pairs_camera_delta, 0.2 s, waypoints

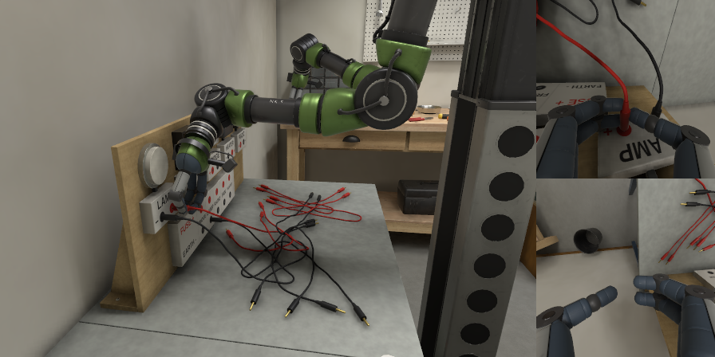R 94 -252 1331, -18 92 36, -18 32 -93, 19, tips 0 -19 129, 12 18 131, -12 18 131. L -167 70 708, -20 98 10, -17 6 -98, 4, tips 0 11 128, 12 -9 130, -12 -11 130. Base. Camera 1252, -2 -95 -33

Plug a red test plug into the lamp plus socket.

R: position x=-1 y=+0 z=+0 grip=+1 thumb thumb_x=+0 thumb_y=+0 thumb_z=+0 index index_x=+0 index_y=+0 index_z=+0 middle middle_x=+0 middle_y=+0 middle_z=+0 | L: position x=-12 y=-4 z=+1 rotation rx=+0.2 ry=-0.2 rz=+0.4 grip=-4 thumb thumb_x=+0 thumb_y=-14 thumb_z=-10 index index_x=+0 index_y=+11 index_z=-7 middle middle_x=+0 middle_y=+14 middle_z=-8
